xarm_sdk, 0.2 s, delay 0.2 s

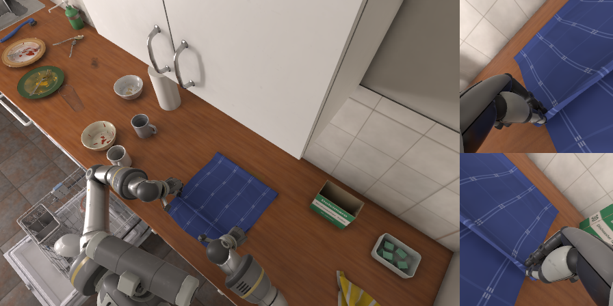R 629 -121 48, -3 0 -100, 100 1 -3, 0, tips 13 33 105, 20 41 105, 4 41 106, -8 36 47, -18 35 43. L 629 168 49, -4 0 -100, -100 1 4, 0, tips 11 -33 106, 19 -41 105, 6 -43 106, -8 -36 47, -18 -36 42. Camera 430 -287 1125, 39 33 -86, 63 -78 -2
right.set_servo_cartesian([628.9, -120.7, 48.4, -178.3, 0.1, 90.7])
right.set_gripper_position(0)
right.move_thumb(12.8, 33.1, 105.1)
right.move_index(20.2, 41.4, 105.3)
right.move_middle(4.1, 41.0, 105.6)
right.move_ring(-8.4, 35.7, 46.7)
right.move_little(-18.1, 34.8, 42.9)
left.set_servo_cartesian([628.5, 168.4, 48.9, 177.8, 0.1, -90.5])
left.set_gripper_position(0)
left.move_thumb(11.0, -33.3, 106.0)
left.move_index(18.5, -40.7, 105.0)
left.move_middle(6.0, -43.2, 106.4)
left.move_ring(-8.4, -35.9, 46.8)
left.move_little(-18.3, -35.5, 42.4)

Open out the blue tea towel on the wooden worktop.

right.set_servo_cartesian([604.2, -120.9, 20.3, -177.3, 0.1, 90.2])
right.move_thumb(14.5, 51.1, 98.0)
right.move_index(17.1, 32.3, 101.1)
right.move_middle(4.2, 33.5, 101.5)
right.move_ring(-8.9, 35.2, 47.1)
right.move_little(-17.8, 34.6, 43.1)
left.set_servo_cartesian([603.9, 168.2, 20.3, 177.0, 0.1, -89.8])
left.move_thumb(14.1, -55.9, 98.2)
left.move_index(17.1, -31.7, 101.8)
left.move_middle(4.6, -33.8, 101.2)
left.move_ring(-8.9, -35.4, 47.3)
left.move_little(-18.0, -35.5, 42.4)
